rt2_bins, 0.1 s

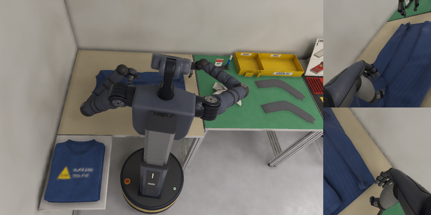R 588 -144 81, 0 0 -100, 81 59 0, 38, tips 15 20 124, 21 73 125, 4 73 125, -12 74 122, -27 76 109. L 429 242 96, -1 1 -100, -97 26 1, 40, tips 14 -19 124, 21 -74 125, 4 -75 125, -13 -75 122, -28 -77 109. Base. Camera -618 9 1338, 57 0 -82, 12 -99 9

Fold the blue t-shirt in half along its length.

0 129 129 129 128 128 138 148 128 127 128 128 128 128 128 128 128 128 129 128 128 129 128 129 115 128 128 128 118 144 128 128 128 128 128 128 128 127 128 128 128 128 128 127 128 128 128 128
